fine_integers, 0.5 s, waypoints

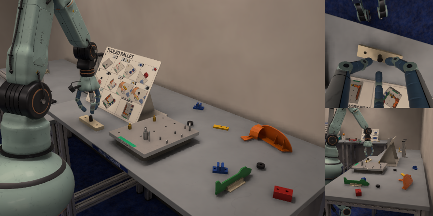R 324 32 76, 0 -1 -100, 63 78 -1, 35, tips 0 -25 146, 22 13 147, -22 13 146. Base. Camera -710 -791 612, 84 39 -38, 43 -90 1
32433,3227,7631,-10422,-29619,148,3495,0,-2544,14611,2195,1309,14681,-2202,1272,14628,0,0,0

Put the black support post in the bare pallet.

32385,3495,3884,-10451,-29619,88,3494,0,-2544,14584,2183,1312,14686,-2207,1281,14623,-2,0,0
